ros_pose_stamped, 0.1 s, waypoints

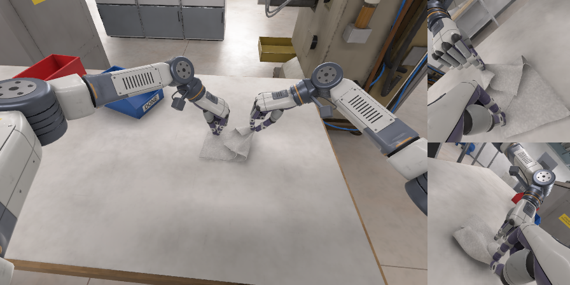R 603 -84 52, -1 31 -95, -2 95 31, 0, tips 16 40 123, 17 54 124, 7 45 62, -11 43 56, -22 42 51. L 613 38 16, 0 0 -100, -1 100 0, 0, tips 13 -45 125, 16 -53 126, 6 -45 67, -9 -40 58, -21 -40 53. Base. Camera 129 6 489, 68 5 -73, 8 -100 0
right_pose: {position: {x: 0.6031, y: -0.0838, z: 0.0524}, orientation: {x: 0.012, y: -0.988, z: -0.154, w: 0.001}}
right_gripper: {position: 0.0000}
right_thumb: {thumb_x: 0.0156, thumb_y: 0.0397, thumb_z: 0.1230}
right_index: {index_x: 0.0166, index_y: 0.0541, index_z: 0.1239}
right_middle: {middle_x: 0.0067, middle_y: 0.0450, middle_z: 0.0625}
right_ring: {ring_x: -0.0105, ring_y: 0.0431, ring_z: 0.0556}
right_little: {little_x: -0.0220, little_y: 0.0417, little_z: 0.0509}
left_pose: {position: {x: 0.6134, y: 0.0383, z: 0.0161}, orientation: {x: -0.006, y: 1.000, z: 0.001, w: 0.002}}
left_gripper: {position: 0.0000}
left_thumb: {thumb_x: 0.0133, thumb_y: -0.0448, thumb_z: 0.1250}
left_index: {index_x: 0.0163, index_y: -0.0530, index_z: 0.1259}
left_middle: {middle_x: 0.0065, middle_y: -0.0446, middle_z: 0.0668}
left_ring: {ring_x: -0.0094, ring_y: -0.0400, ring_z: 0.0584}
left_little: {little_x: -0.0211, little_y: -0.0404, little_z: 0.0530}
base: {forward: 0.0000, left: 0.0000, turn_left: 0.000}

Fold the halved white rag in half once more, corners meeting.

right_pose: {position: {x: 0.6036, y: -0.0877, z: 0.0517}, orientation: {x: 0.011, y: -0.988, z: -0.153, w: 0.001}}
right_thumb: {thumb_x: 0.0170, thumb_y: 0.0570, thumb_z: 0.1159}
right_index: {index_x: 0.0194, index_y: 0.0381, index_z: 0.1170}
right_middle: {middle_x: 0.0066, middle_y: 0.0448, middle_z: 0.0632}
right_ring: {ring_x: -0.0103, ring_y: 0.0428, ring_z: 0.0556}
right_little: {little_x: -0.0212, little_y: 0.0408, little_z: 0.0517}
left_pose: {position: {x: 0.6141, y: 0.0391, z: 0.0139}, orientation: {x: -0.006, y: 1.000, z: 0.001, w: 0.001}}
left_thumb: {thumb_x: 0.0179, thumb_y: -0.0699, thumb_z: 0.1145}
left_index: {index_x: 0.0211, index_y: -0.0296, index_z: 0.1150}
left_middle: {middle_x: 0.0065, middle_y: -0.0448, middle_z: 0.0626}
left_ring: {ring_x: -0.0104, ring_y: -0.0411, ring_z: 0.0574}
left_little: {little_x: -0.0211, little_y: -0.0414, little_z: 0.0513}
base: {forward: 0.0001, left: 0.0001, turn_left: 0.000}
